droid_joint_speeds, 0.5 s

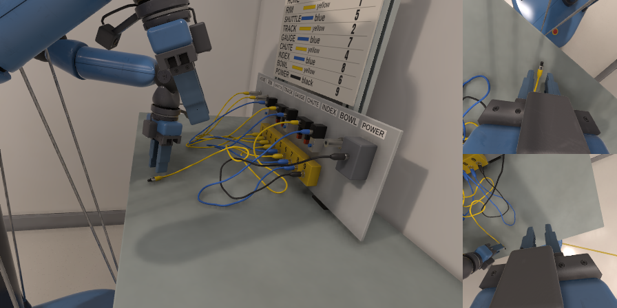R joints -32 -9 139 -10 -109 22, 372 -76 255, 38 4 -93, 9 -100 0, 23. L joints -11 -24 113 5 -94 -128, 262 160 45, -9 -8 -99, -65 76 0, 26. Torso joints 789. Base. Camera 405 -489 362, 5 92 -38, 99 -1 12

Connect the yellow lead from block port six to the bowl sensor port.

[0.00, 0.00, 0.00, 0.00, 0.00, 0.00, 0.75, 0.07, 0.05, -0.21, 0.05, 0.12, -0.12, 0.73, 0.000, 0.000, 0.000, 0.000]
